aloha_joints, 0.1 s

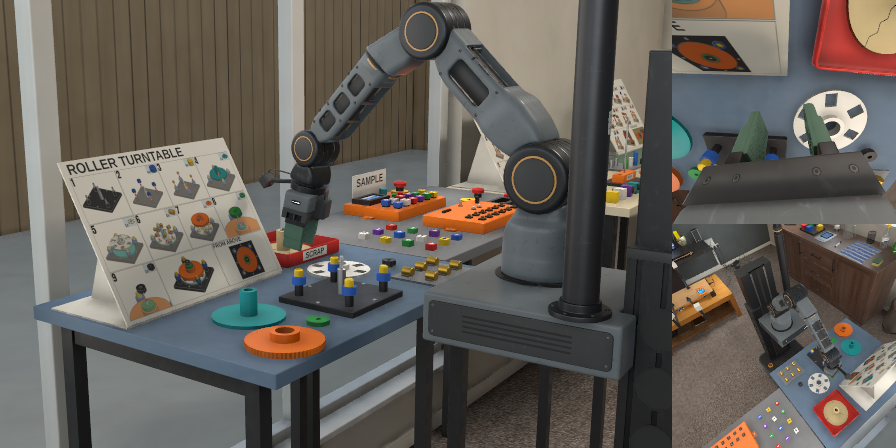R joints 3 37 99 5 32 -18, 571 -15 77, 19 3 -98, 20 -98 1, 46. Torso joints 490. Base. Camera -470 1409 496, 54 -81 -22, -83 -56 0
[0.046, 0.650, 1.736, 0.079, 0.564, -0.306, 0.49, 0.490, 0.000, 0.000, 0.000]

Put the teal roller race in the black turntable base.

[-0.064, 0.619, 1.787, 0.048, 0.587, -0.248, 0.49, 0.490, 0.000, 0.000, 0.000]
